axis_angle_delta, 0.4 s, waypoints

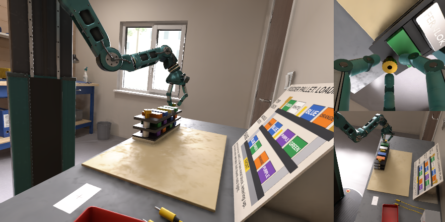R 220 481 129, 0 0 -100, -72 -70 0, 38, tips 0 -27 152, 24 14 152, -24 14 153. Base. Camera 799 -158 235, -69 71 -17, 70 71 10

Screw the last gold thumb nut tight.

position: -0.1 -0.1 -0.1; rotation: -0.08 0.34 -0.94 0.3; gripper: 2.9; thumb: 0.0 0.4 0.1; index: -0.4 -0.2 0.1; middle: 0.5 -0.3 0.0
base: 0.0 0.0 0.0
